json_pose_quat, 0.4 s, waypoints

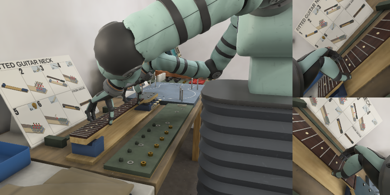R 465 -143 68, 0 -1 -100, 100 -1 0, 39, tips 12 13 104, 18 65 105, 3 65 105. L 468 104 65, 1 -1 -100, -100 1 -1, 47, tips 13 -10 105, 17 -69 105, 4 -70 105. Base. Camera 77 774 329, 32 -92 -24, -94 -33 0
{"right": {"position": [0.465, -0.143, 0.068], "rotation": [0.004, 0.710, 0.705, -0.001], "gripper": 0.039, "thumb": [0.012, 0.013, 0.104], "index": [0.018, 0.065, 0.105], "middle": [0.003, 0.065, 0.105]}, "left": {"position": [0.468, 0.104, 0.065], "rotation": [0.001, 0.703, -0.711, 0.005], "gripper": 0.047, "thumb": [0.013, -0.010, 0.105], "index": [0.017, -0.069, 0.105], "middle": [0.004, -0.070, 0.105]}, "base": [0.000, 0.000, 0.000]}

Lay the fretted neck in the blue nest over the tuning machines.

{"right": {"position": [0.465, -0.143, 0.063], "rotation": [0.005, 0.709, 0.705, -0.001], "gripper": 0.025, "thumb": [0.014, 0.038, 0.098], "index": [0.017, 0.048, 0.102], "middle": [0.004, 0.056, 0.103]}, "left": {"position": [0.467, 0.104, 0.059], "gripper": 0.032, "thumb": [0.014, -0.036, 0.100], "index": [0.017, -0.052, 0.102], "middle": [0.004, -0.061, 0.104]}}
